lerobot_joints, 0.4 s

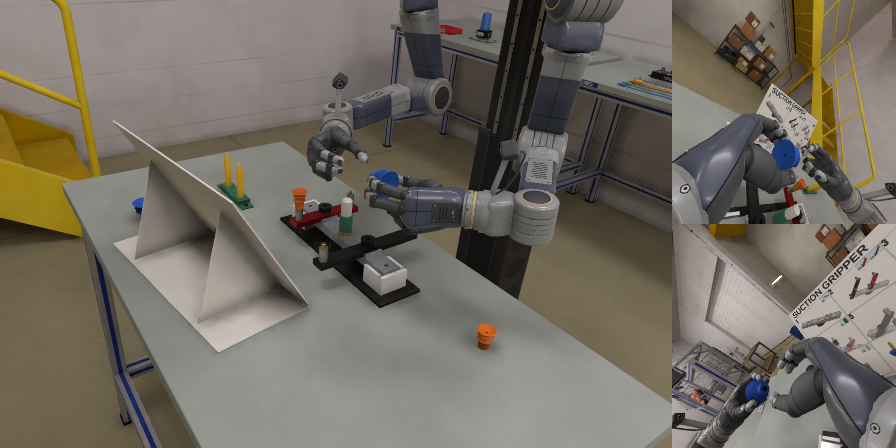R joints 32 -10 -41 92 87 -44 -6, 430 65 249, 0 100 -3, 100 0 0, 37, tips 15 21 124, 23 72 125, 6 73 125, -10 41 66, -21 39 59. L joints 63 -3 -26 90 85 -86 -5, 424 164 246, 5 -100 -8, -100 -5 -1, 36, tips 15 -22 124, 24 -72 125, 6 -74 125, -10 -42 56, -22 -42 51. Torso joints 769. Base. Camera 962 792 635, -50 -71 -50, -83 55 5
{"right_j1.pos": 31.9, "right_j2.pos": -9.7, "right_j3.pos": -40.7, "right_j4.pos": 92.5, "right_j5.pos": 86.7, "right_j6.pos": -44.1, "right_j7.pos": -6.4, "right_grip.pos": 38, "right_thumb_x.pos": 15.1, "right_thumb_y.pos": 21.0, "right_thumb_z.pos": 124.3, "right_index_x.pos": 23.5, "right_index_y.pos": 72.3, "right_index_z.pos": 125.1, "right_middle_x.pos": 6.0, "right_middle_y.pos": 72.8, "right_middle_z.pos": 125.1, "right_ring_x.pos": -9.9, "right_ring_y.pos": 40.7, "right_ring_z.pos": 65.8, "right_little_x.pos": -21.2, "right_little_y.pos": 39.4, "right_little_z.pos": 59.4, "left_j1.pos": 62.6, "left_j2.pos": -2.5, "left_j3.pos": -26.3, "left_j4.pos": 89.9, "left_j5.pos": 85.5, "left_j6.pos": -86.3, "left_j7.pos": -5.4, "left_grip.pos": 37, "left_thumb_x.pos": 14.6, "left_thumb_y.pos": -21.9, "left_thumb_z.pos": 124.0, "left_index_x.pos": 24.3, "left_index_y.pos": -72.2, "left_index_z.pos": 125.4, "left_middle_x.pos": 6.1, "left_middle_y.pos": -73.7, "left_middle_z.pos": 125.0, "left_ring_x.pos": -10.5, "left_ring_y.pos": -42.5, "left_ring_z.pos": 56.0, "left_little_x.pos": -22.1, "left_little_y.pos": -42.1, "left_little_z.pos": 50.8, "t1.pos": 769.4, "forward.pos": 0.0, "left.pos": 0.0, "turn_left.pos": 0.0}

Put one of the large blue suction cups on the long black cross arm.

{"right_j1.pos": 38.2, "right_j2.pos": -10.7, "right_j3.pos": -28.8, "right_j4.pos": 103.3, "right_j5.pos": 67.7, "right_j6.pos": -62.4, "right_j7.pos": 3.2, "right_grip.pos": 38, "right_thumb_x.pos": 15.3, "right_thumb_y.pos": 21.0, "right_thumb_z.pos": 124.3, "right_index_x.pos": 23.4, "right_index_y.pos": 72.3, "right_index_z.pos": 125.0, "right_middle_x.pos": 6.0, "right_middle_y.pos": 72.8, "right_middle_z.pos": 125.1, "right_ring_x.pos": -9.9, "right_ring_y.pos": 40.7, "right_ring_z.pos": 65.3, "right_little_x.pos": -21.2, "right_little_y.pos": 38.6, "right_little_z.pos": 59.2, "left_j1.pos": 57.5, "left_j2.pos": 3.3, "left_j3.pos": -30.5, "left_j4.pos": 91.3, "left_j5.pos": 78.3, "left_j6.pos": -82.9, "left_j7.pos": -11.2, "left_grip.pos": 21, "left_thumb_x.pos": 16.5, "left_thumb_y.pos": -43.0, "left_thumb_z.pos": 118.0, "left_index_x.pos": 22.3, "left_index_y.pos": -60.2, "left_index_z.pos": 122.4, "left_middle_x.pos": 6.0, "left_middle_y.pos": -63.7, "left_middle_z.pos": 122.0, "left_ring_x.pos": -10.7, "left_ring_y.pos": -42.7, "left_ring_z.pos": 55.8, "left_little_x.pos": -21.7, "left_little_y.pos": -42.1, "left_little_z.pos": 50.7, "t1.pos": 770.2, "forward.pos": 0.0, "left.pos": -0.1, "turn_left.pos": 0.0}
